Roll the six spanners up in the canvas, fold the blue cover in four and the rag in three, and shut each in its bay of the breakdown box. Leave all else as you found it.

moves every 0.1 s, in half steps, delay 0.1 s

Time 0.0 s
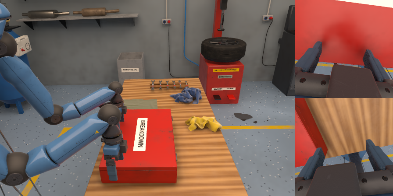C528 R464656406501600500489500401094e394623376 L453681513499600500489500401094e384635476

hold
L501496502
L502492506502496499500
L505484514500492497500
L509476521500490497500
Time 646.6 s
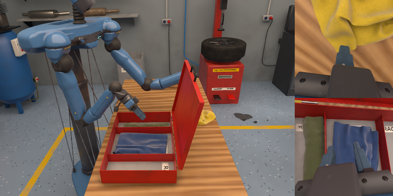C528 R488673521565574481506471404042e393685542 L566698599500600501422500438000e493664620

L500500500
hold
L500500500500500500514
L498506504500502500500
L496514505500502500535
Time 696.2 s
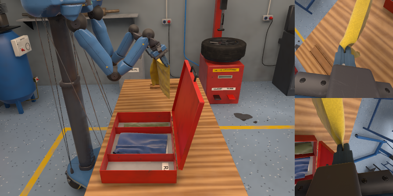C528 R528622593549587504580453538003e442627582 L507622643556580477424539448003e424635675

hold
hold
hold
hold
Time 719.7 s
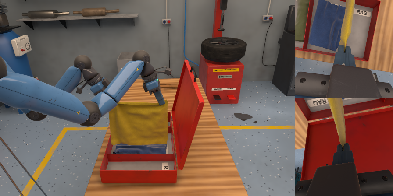C528 R512628480536593499502501600003e438609430 L454630482546589498497499400003e366629476

R502522496500500503500 L498522497501500507500
R501524494500500503500 L496522495499500508500
R501526494500500503500 L498524494500500510500
R499524493500500503500 L498524491502500509500
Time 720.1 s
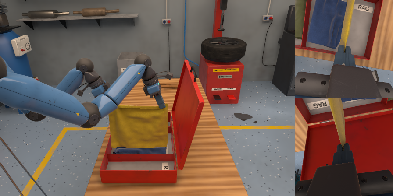C528 R512634479534594498502501600003e438610429 L453635481540592499497500400003e366629475

R501520484 L498520484501500507500
R498518474500500503500 L496518475499500508500
R497518464 L496516465499498508500
R499518460 L497516457501500507500
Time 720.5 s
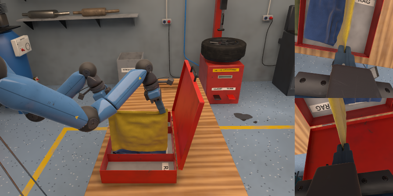C528 R512639474532595498502501600003e437614425 L453640476534594499498499400003e366629473

R500518457501500502500 L495516458501500507500
R500518457 L495516461501500507500
R502518460498500501500 L496520462501500507500
R502520463498500501500 L496520462499500508500
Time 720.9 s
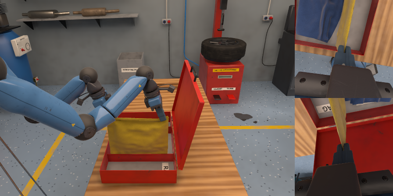C528 R512643464531595499502501600003e435618419 L452644467529596500498500400003e366629469

R502522463500500503500 L498524461499500508500
R502526460 L499528463500500510500
R502530463 L499532463501500514500
R500534467501500502500 L499534460499500516500
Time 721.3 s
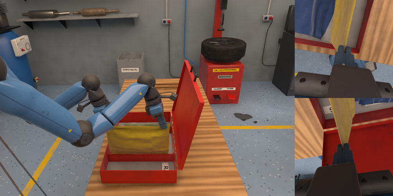C528 R512648457529596499502501600003e434621415 L452649460522598500498500400003e367628467

R501538466 L498538461499500516500
R501542466 L496542465499500516500
R499544466 L495544468499500516500
R497542470 L495544471499500516500
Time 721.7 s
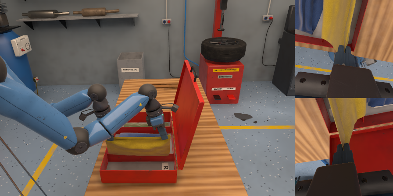C528 R512657450528596499502500600003e431624410 L452659451510599500498500400003e370626464

R496536475 L495540474500500513500
R497530480 L496534478500500510500
R499524483 L496526482501500507500
R500518487 L497518487499500506500
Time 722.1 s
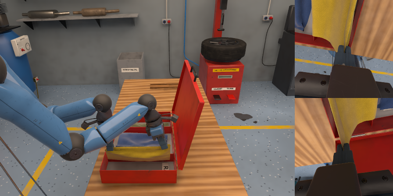C528 R511665444528596499502500600003e427627406 L451667446501600500498500400003e373624461

R499510493498500501500 L498510494
hold
hold
hold
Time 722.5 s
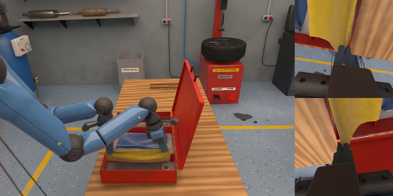C528 R512667443528596499502501600003e427628405 L451669445499600500497500400003e374624461

hold
hold
R499506488 L500504490497500500500
R500512477 L501508479493500501500
R499514473 L501512472488500501500
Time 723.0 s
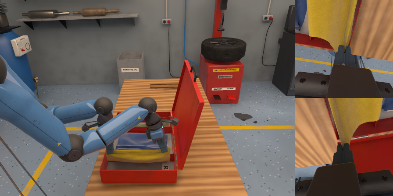C528 R511668441528596499502501600003e426628403 L451670443499600498497498400003e374624460

R498514468 L501514469487498500500
R498516461 L497516464487498500500
R499516460 L496516460486500501500
R499516460 L498514461486500501500
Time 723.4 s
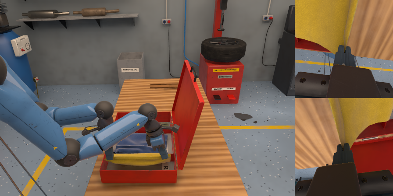C528 R511671434528596499502501600003e423630399 L451673436499599489498489401003e374624460

R499516460 L500512464487500500500
R501514459 L499512463487500500500
R501512462 L498512461487500500500
R500510467 L499508466487500500500
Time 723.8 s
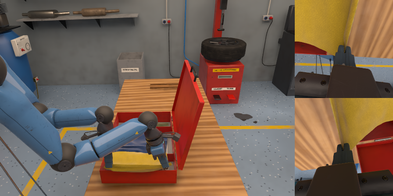C528 R511675426528596499502501600003e421632396 L451676428498598480498480402003e374624459

R501508472 L496506472490500500500
R498504478 L497504480
R498502484 L499504486496500501500
hold
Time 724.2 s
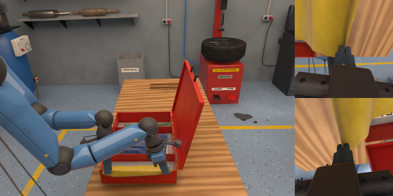C528 R511676419528596499502501600003e419633394 L451678421499596474498474404003e374623458

hold
hold
hold
R499498508 L499498508503500500500
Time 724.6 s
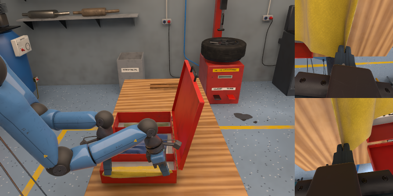C528 R511677418528596499502501600003e419633394 L451678421498596473498473404003e374623458

R501496517 L499498518504500499500
R500496526 L500496526507500499500
R499494531 L502494532508500501500
R500492536 L501494534510500500500
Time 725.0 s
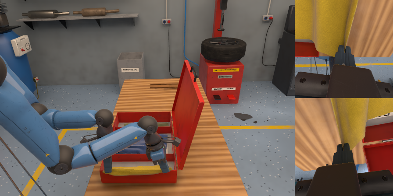C528 R511676423528596499502501600003e420632395 L451677425498597477498477403003e374624459

R500492536 L501492534512500499500
R501492537 L501492534512500499500
R503490536 L501490534510500500500
R500490536 L500490536511500501500
